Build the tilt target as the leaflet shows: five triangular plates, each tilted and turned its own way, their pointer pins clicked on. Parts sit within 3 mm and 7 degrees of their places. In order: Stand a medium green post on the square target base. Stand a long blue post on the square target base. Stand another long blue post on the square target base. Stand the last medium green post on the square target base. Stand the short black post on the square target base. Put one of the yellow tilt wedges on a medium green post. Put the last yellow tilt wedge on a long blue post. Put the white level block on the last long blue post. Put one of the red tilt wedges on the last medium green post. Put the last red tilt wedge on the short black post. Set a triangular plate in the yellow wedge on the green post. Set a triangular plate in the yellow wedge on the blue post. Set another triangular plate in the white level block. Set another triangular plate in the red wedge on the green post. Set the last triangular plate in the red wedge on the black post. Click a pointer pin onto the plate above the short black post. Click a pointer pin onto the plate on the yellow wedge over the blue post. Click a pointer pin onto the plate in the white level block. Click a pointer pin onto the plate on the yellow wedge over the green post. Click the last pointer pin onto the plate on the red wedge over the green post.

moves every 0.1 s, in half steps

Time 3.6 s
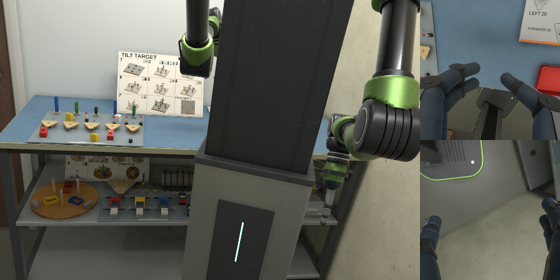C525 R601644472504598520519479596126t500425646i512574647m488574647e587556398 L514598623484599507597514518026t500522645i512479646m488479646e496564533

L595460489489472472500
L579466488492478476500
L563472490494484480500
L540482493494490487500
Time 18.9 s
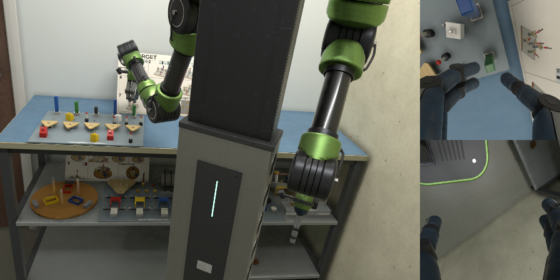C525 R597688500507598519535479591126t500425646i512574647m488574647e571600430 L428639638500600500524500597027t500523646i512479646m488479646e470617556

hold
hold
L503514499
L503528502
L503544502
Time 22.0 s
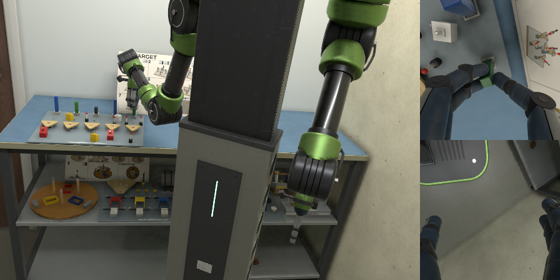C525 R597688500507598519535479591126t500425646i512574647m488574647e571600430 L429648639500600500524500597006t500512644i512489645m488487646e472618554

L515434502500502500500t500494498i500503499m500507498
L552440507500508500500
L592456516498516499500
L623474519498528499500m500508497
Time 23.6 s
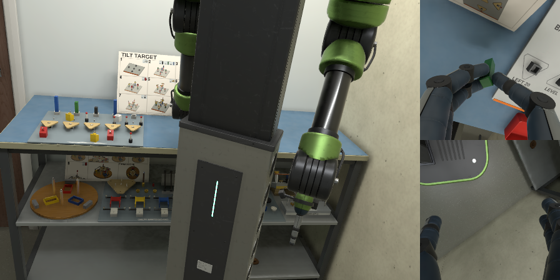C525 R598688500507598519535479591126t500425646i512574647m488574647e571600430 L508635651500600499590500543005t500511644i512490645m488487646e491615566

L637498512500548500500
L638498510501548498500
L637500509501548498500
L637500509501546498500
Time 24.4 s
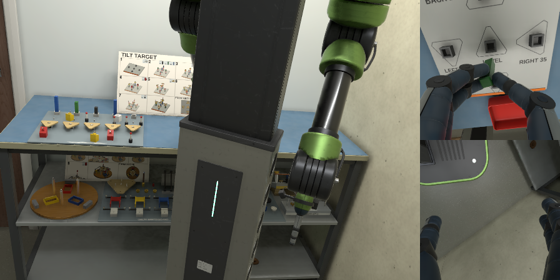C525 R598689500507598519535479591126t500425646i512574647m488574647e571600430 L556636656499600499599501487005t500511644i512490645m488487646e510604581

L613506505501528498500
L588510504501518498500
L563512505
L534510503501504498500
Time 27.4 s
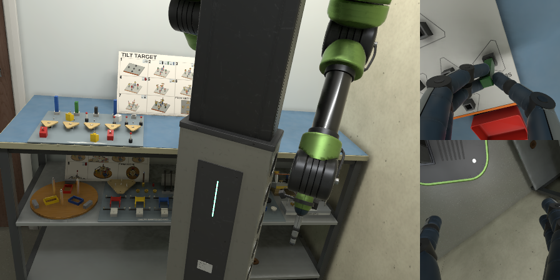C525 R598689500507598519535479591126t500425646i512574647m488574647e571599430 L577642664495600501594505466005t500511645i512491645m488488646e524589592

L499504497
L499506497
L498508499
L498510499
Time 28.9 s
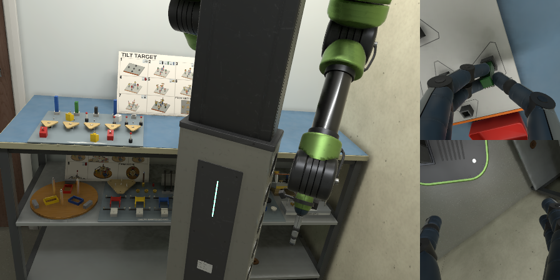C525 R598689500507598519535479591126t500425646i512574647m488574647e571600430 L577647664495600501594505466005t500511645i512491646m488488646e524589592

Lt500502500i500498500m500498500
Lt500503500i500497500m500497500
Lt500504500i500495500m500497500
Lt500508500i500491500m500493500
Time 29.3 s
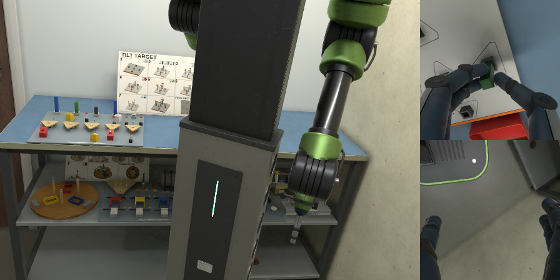C525 R598689500507598519535479591126t500425646i512574647m488574647e571600430 L577648663495600500594505466010t500514645i512489646m488485646e524589592

Lt500508500i500491500m500494500
Li500493501
Lt500503501i500496501
Li500498501
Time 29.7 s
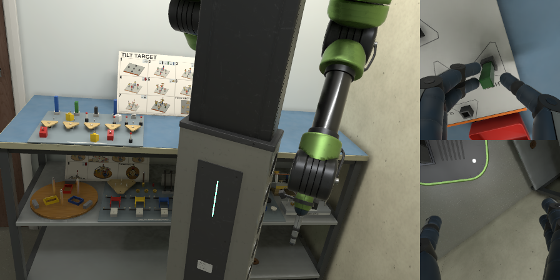C525 R598689500507598519535479591126t500425646i512574647m488574647e571599430 L577648663495600501594505466026t500522646i512479646m488479646e524589592

hold
L498498499
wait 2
L498484499
L498468499
L499444497
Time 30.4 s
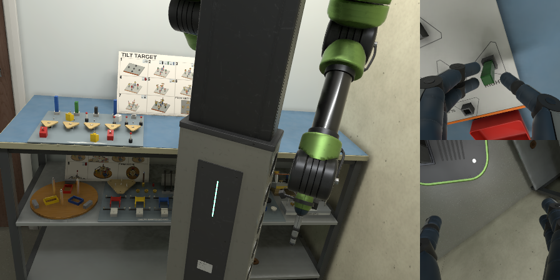C525 R598689500507598519535479591126t500425646i512574647m488574647e571599430 L577644664495600501594505466026t500522646i512479647m488479646e524589592

L492430495
L459432490500496500500
L419446486498492499500
L386468482498484499500
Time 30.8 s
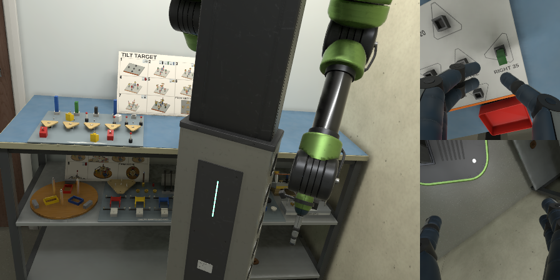C525 R598689500507598519535479591126t500425646i512574647m488574647e571599430 L569634662495600501595505469026t500522646i512479647m488479646e520593591

L372480478498478499500
L367490477498468499500
L366494476498462499500
L369496476498458499500
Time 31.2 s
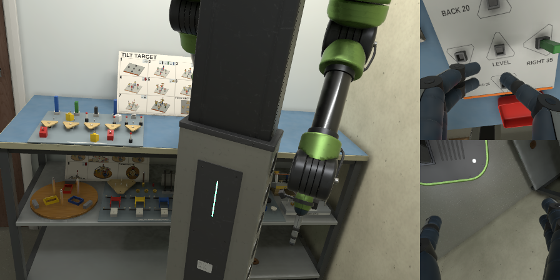C525 R598688500507598519535479591126t500425646i512574647m488574647e571599430 L546632658497600499599503488026t500522646i512479647m488479646e508603584

L369496476500456500500
L369496476500454500500
L367496477501454498500
L367496477501454498500
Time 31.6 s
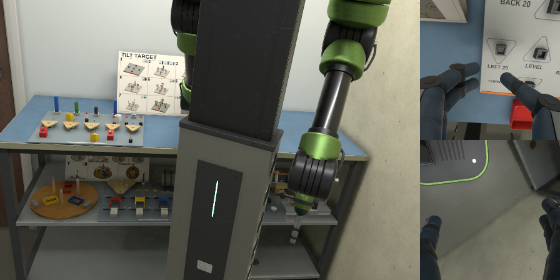C525 R598688500507598519535479591126t500425646i512574647m488574647e571600430 L522631654498600499599502516026t500522646i512479647m488479646e497610575

L367498477501454498500
L369498478500456500500
L369498478498456499500
L369496478498456499500
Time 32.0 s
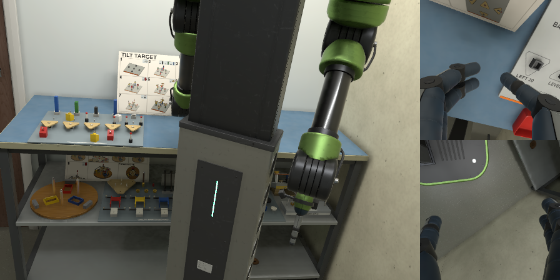C525 R598688500507598519535479591126t500425646i512574647m488574647e571600430 L499631650500600499591500542026t500522646i512479647m488479646e489614568

L370498477500454500500
L370498477500454500500
L369498476500456500500
L367498477500456500500
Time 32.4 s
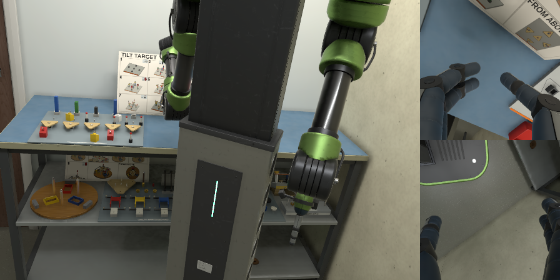C525 R598688500507598519535479591126t500425646i512574647m488574647e571600430 L476631646502600499576499565026t500522646i512479647m488479646e482616563

L369498478502456501500
L370498477502454501500
L370498477500454500500
L370498477500456500500
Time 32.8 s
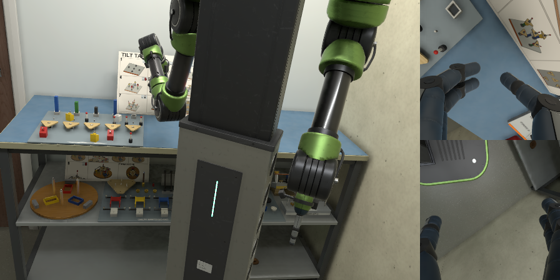C525 R598688500507598519535479591126t500425646i512574647m488574647e571600430 L453631642503600500555499584026t500522646i512479647m488479646e476617560

L369500478500456500500
L369500478501456503500
L371498479501454503500
L371498479501454503500
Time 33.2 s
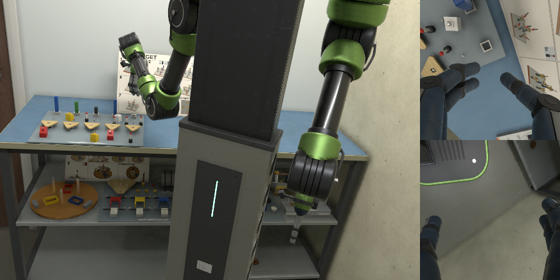C525 R597688500507598519535479591126t500425646i512574647m488574647e571600430 L430631639502600501530499595026t500522646i512479647m488479646e469615559

L371498479500454500500
L369498478499456502500
L370498477499456502500
L371498479501456503500
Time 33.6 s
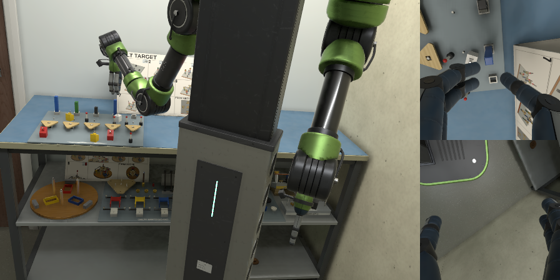C525 R597688500507598519535479591126t500425646i512574647m488574647e571600430 L406631635503600501503499600026t500522646i512479647m488479646e460612560

L372500478501454503500
L371500479499454502500
L371500479499454502500
L371500479499456502500
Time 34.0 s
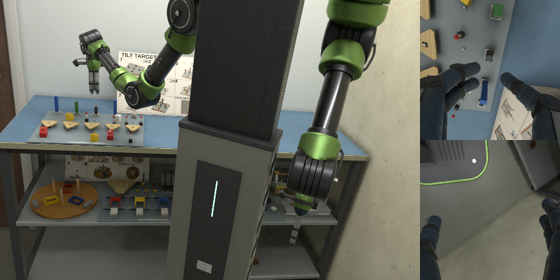C525 R597688500507598519535479591126t500425646i512574647m488574647e571600430 L383631631502600501475500597026t500522646i512479647m488479646e450607562

L371500479498456503500
L371500479498460503500
L373500480500464504500
L381502481501474503500
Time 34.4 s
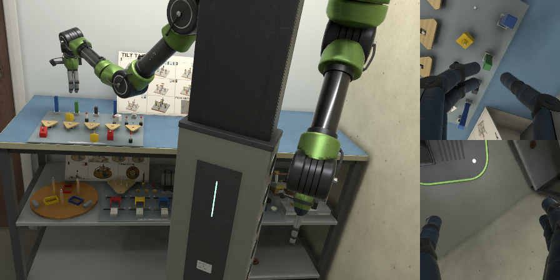C525 R597688500507598519535479591126t500425646i512574647m488574647e571600430 L363632628502600500455501589026t500522646i512479647m488479646e438599564

L395504483501482503500
L416508487501488503500
L439510492500494504500
L467508496
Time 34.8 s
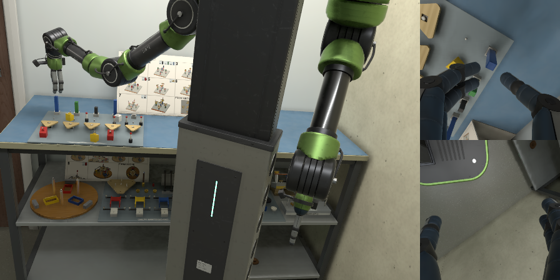C525 R597688500507598519535479591126t500425646i512574647m488574647e571600430 L346633625501600500447500585026t500522646i512479647m488479646e428589566

hold
hold
hold
hold
L501498498
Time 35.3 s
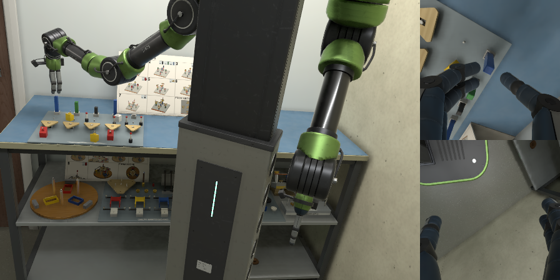C525 R597688500507598519535479591126t500425646i512574647m488574647e571600430 L344634625500600500447500585026t500522646i512479647m488479646e428588566

L503498499
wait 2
L503512499
L503528502
L503542502
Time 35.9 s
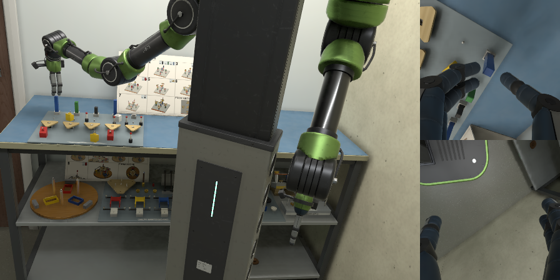C525 R597688500507598519535479591126t500425646i512574647m488574647e571600430 L345637625500600500447500585026t500522646i512479647m488479646e428589566

L502546501
L503538499
L503526499
hold
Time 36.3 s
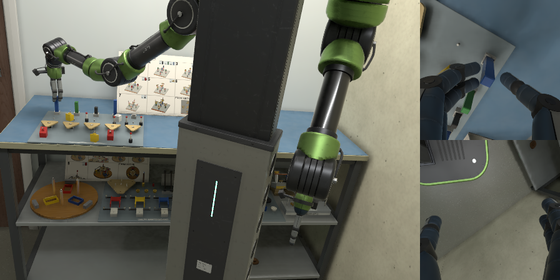C525 R597688500507598519535479591126t500425646i512574647m488574647e571600430 L345643625500600500447500585026t500522646i512479647m488479646e428589566

hold
L501498498
Lt500495500i500504500m500504500
Lt500489500i500511500m500511500
Lt500496499i500503500m500502500
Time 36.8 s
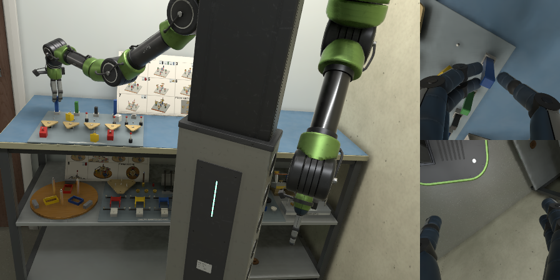C525 R597688500507598519535479591126t500425646i512574647m488574647e571600430 L345644625500600500447500585015t500516646i512484647m488484647e428589566

Lt500497500i500502500m500502500
Lt500499500i500501500m500501500
Lt500494499i500505499m500504499
Lt500497500i500503500m500503500
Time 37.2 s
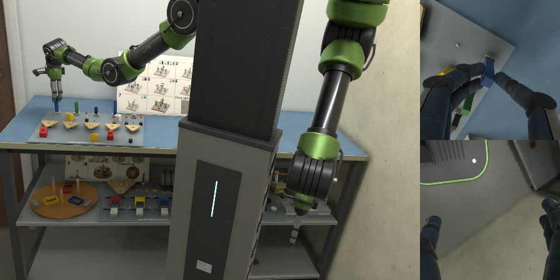C525 R597688500507598519535479591126t500425646i512574647m488574647e571600430 L345644625500600500447500585010t500513645i512486647m488486646e428589566

Lt500499500i500501500
Lt500497499i500503499m500502500
Lt500493497i500506498m500504498
Lt500494497i500505498
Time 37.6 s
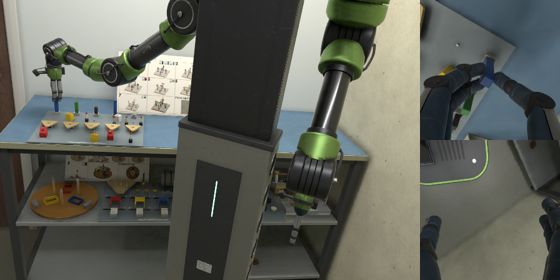C525 R597688500507598519535479591126t500425646i512574647m488574647e571600430 L345644625500600500447500585007t500512645i512487647m488488646e428589566

Lt500494498i500506498m500504499
hold
Li500507498m500502500
hold
Lm500502499
L503496499
L503486499
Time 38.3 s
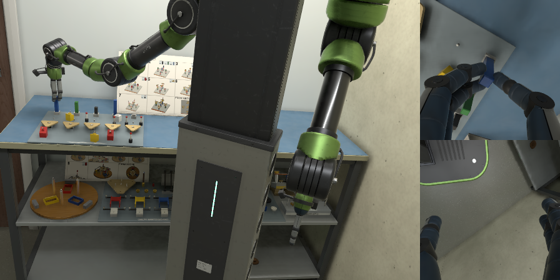C525 R597688500507598519535479591126t500425646i512574647m488574647e571600430 L345644625500600500447500585006t500511645i512487647m488489646e428589566

L503474499
L501450498
L504430500
L525410506
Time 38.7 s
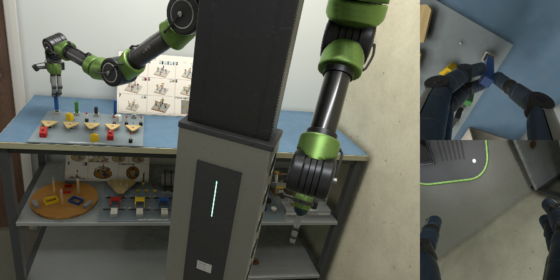C525 R597688500507598519535479591126t500425646i512574647m488574647e571600430 L345637625500600500447500585006t500511645i512487647m488489646e428589566

L552402512501500498500
L583414519502504497500t500494498i500508497
L603430525504506498500t500493497m500503499
L619452529504514498500t500492497i500509496m500504499
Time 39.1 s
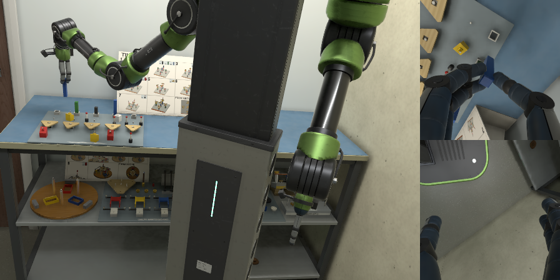C525 R597688500508598519535479591126t500425646i512574647m488574647e571600430 L356622629500600502448499586006t500511645i512487647m488489646e433593567

L625466530505520496500i500510496
L629476532505526496500
L630484531503530495500
L630488531503532495500
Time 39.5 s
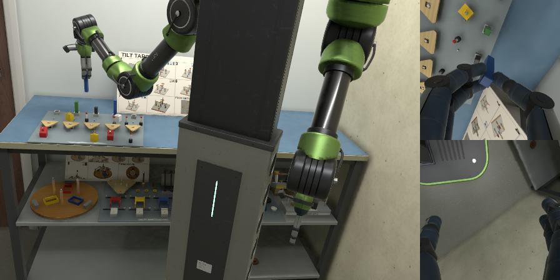C525 R597688500508598519535479591126t500425646i512574647m488574647e571600430 L378617635502600505460496592005t500511645i512487647m488490646e443601567

L630492531505534496500
L630494531504534498500
L631498529504534498500
L631500529502534497500
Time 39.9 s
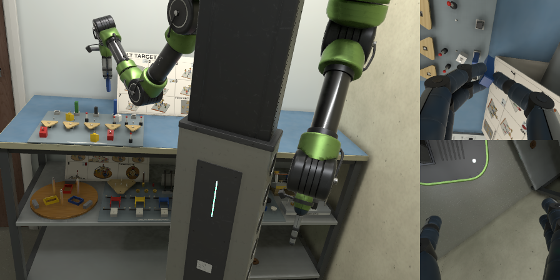C525 R597688500508598519535479591126t500425646i512574647m488574647e571600430 L401616641504600506480495598005t500511645i512487647m488490646e453606567

L630500531502534497500
L630502531502534497500
L630504531502532497500
L631504529502532497500t500495498i500508497m500501500
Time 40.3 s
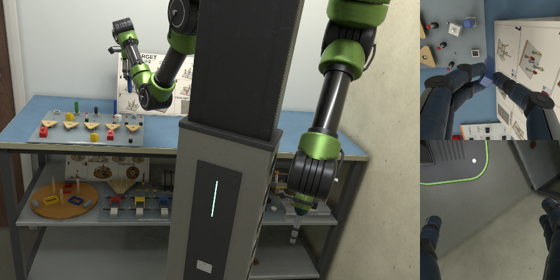C525 R597688500508598519535479591126t500425646i512574647m488574647e571600430 L424617647506600506500494600005t500511645i512487647m488490646e462610567

L629504528502532497500
L629506528501534498500
L629506528501534498500
L629508528500534500500
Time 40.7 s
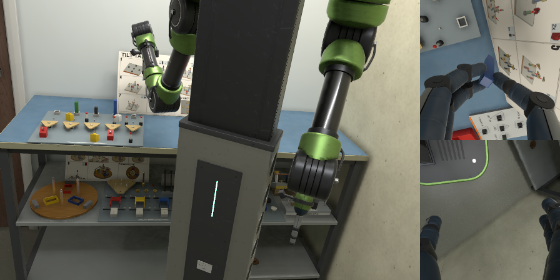C525 R598688500507598519535479591126t500425646i512574647m488574647e571600430 L443618651508600506517493598006t500511645i512487647m488489646e470612568

L628508530500532500500
L628510530500532500500
L629510528500532500500
L629512528500534500500
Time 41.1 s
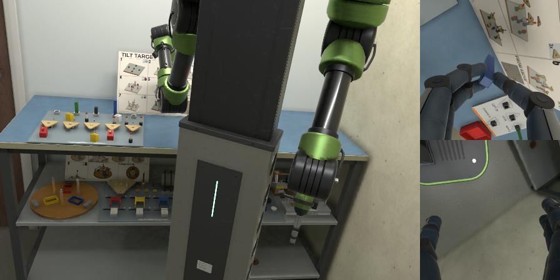C525 R598688500507598519535479591126t500425646i512574647m488574647e571600430 L469620658508600504539493592006t500511645i512487647m488489646e478612570

L629510528502534501500
L629512528502534501500
L629512528502532501500t500494498i500509497m500502499
L628512527499532502500i500508497
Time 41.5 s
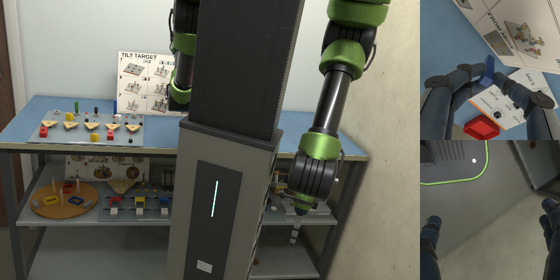C525 R598688500507598519535479591126t500425646i512574647m488574647e571600430 L491622664508600502557494582006t500511645i512487647m488489646e485611574

L628514527501532503500i500509496
L628514527501534503500t500493497i500510496m500502499
L629516525501534503500t500492497m500503499
L629516525501534503500
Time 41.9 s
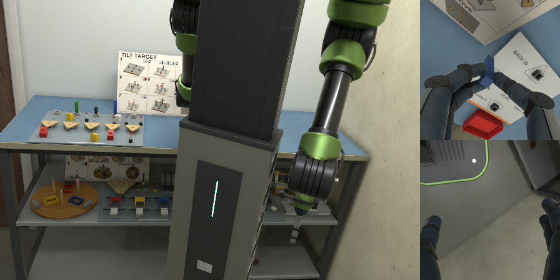C525 R598688500507598519535479591126t500425646i512574647m488574647e571600430 L514625669506600500573496569006t500511645i512487646m488489646e493608579

L628516527502532504500
L628516527502528504500
L626518526501524506500
L618520523501518506500
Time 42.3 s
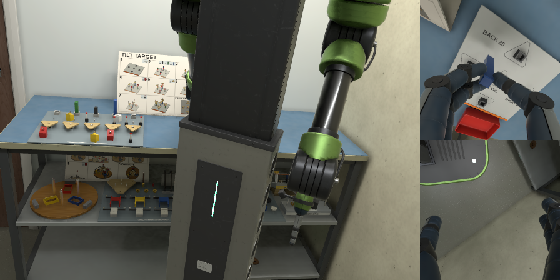C525 R598688500507598519535479591126t500425646i512574647m488574647e571600430 L536629674502600499584498554005t500511645i512487646m488489646e503602586

L605520522502512504500
L582518517
L558516513502502501500
L533512507
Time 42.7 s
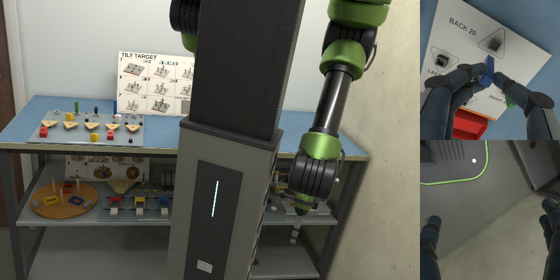C525 R598689500507598519535480591126t500425646i512574647m488574647e571599430 L551632678500600500587500550005t500511645i512487646m488490646e511597590

Lt500494498i500509497m500501500
L503500499t500496498i500508497m500499500
Lm500501500
Lm500501500
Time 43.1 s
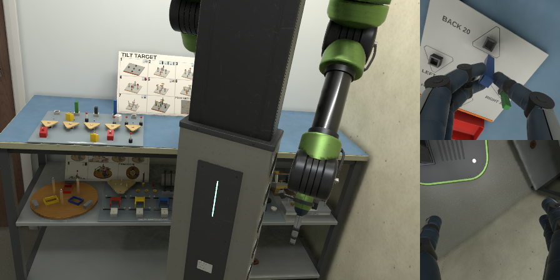C525 R598688500507598519535479591126t500425646i512574647m488574647e571599430 L554634679500600500587500550006t500511645i512487647m488489646e512596590

hold
hold
hold
L497498498
hold
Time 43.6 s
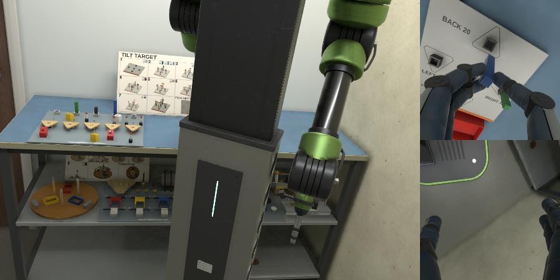C525 R598689500507598519535479591126t500425646i512574647m488574647e571599430 L554634679500600500587500550006t500512645i512487647m488489646e512596590

hold
hold
L497500505499498502500
L493502515498496503500
